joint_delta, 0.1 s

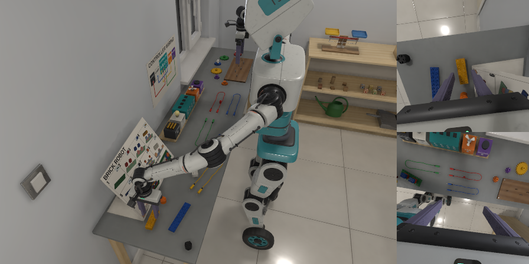R joints 94 96 -66 128 -72 112 -145, 270 -410 1096, 0 0 -100, 0 -100 0, 128. L joints 73 57 -101 46 101 -66 -103, 490 572 792, 0 0 -100, 100 0 0, 52. Torso joints 403. Base. Camera 66 1166 1897, 22 -71 -67, -96 -27 -3

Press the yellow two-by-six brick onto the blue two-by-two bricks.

L480488505482505514493500 B500500500
